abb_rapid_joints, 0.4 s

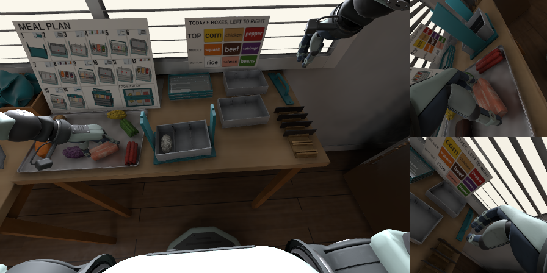R joints 166 26 16 96 37 -28 -25, 541 -301 237, 0 0 -100, 99 -10 0, 13, tips 13 27 104, 20 52 105, 5 52 106, -8 34 56. L joints 149 76 32 115 49 -24 -108, 427 302 29, 4 2 -100, -48 88 0, 53, tips 13 6 104, 13 -83 106, 5 -37 59, -8 -34 53. Torso joints 640. Base. Head -4 55. Camera 124 -5 502, 57 -4 -82, -7 -100 0
T_ROB_R: MoveAbsJ [165.8,25.8,15.8,95.6,36.8,-27.9,-25.1], vmax, fine, tool0;
T_ROB_R: g_MoveTo 12.7;
T_ROB_R: Set_thumb [12.6,26.6,104.4];
T_ROB_R: Set_index [19.5,51.5,105.1];
T_ROB_R: Set_middle [5.3,52.2,105.8];
T_ROB_R: Set_ring [-8.1,34.0,55.5];
T_ROB_L: MoveAbsJ [148.9,75.8,32.5,114.6,48.6,-23.8,-108.2], vmax, fine, tool0;
T_ROB_L: g_MoveTo 53.4;
T_ROB_L: Set_thumb [12.9,6.4,103.9];
T_ROB_L: Set_index [12.6,-82.7,105.7];
T_ROB_L: Set_middle [5.3,-36.6,59.4];
T_ROB_L: Set_ring [-8.4,-34.1,52.8];
Set_torso [640.3];
Set_base [0.0,0.0,0.0];
Set_head [-3.7,55.3];

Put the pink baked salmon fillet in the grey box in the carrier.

T_ROB_R: MoveAbsJ [165.9,25.8,15.8,95.7,36.8,-27.9,-25.1], vmax, fine, tool0;
T_ROB_R: g_MoveTo 12.8;
T_ROB_R: Set_thumb [12.3,25.9,104.4];
T_ROB_R: Set_index [19.5,51.3,105.9];
T_ROB_R: Set_ring [-8.2,34.0,55.6];
T_ROB_L: MoveAbsJ [151.2,75.3,33.2,114.6,50.9,-25.4,-107.1], vmax, fine, tool0;
T_ROB_L: g_MoveTo 38.5;
T_ROB_L: Set_thumb [12.9,-10.2,105.8];
T_ROB_L: Set_index [12.8,-71.6,107.2];
T_ROB_L: Set_middle [5.3,-36.6,55.4];
T_ROB_L: Set_ring [-8.4,-34.1,50.9];
Set_base [0.0,0.3,0.0];
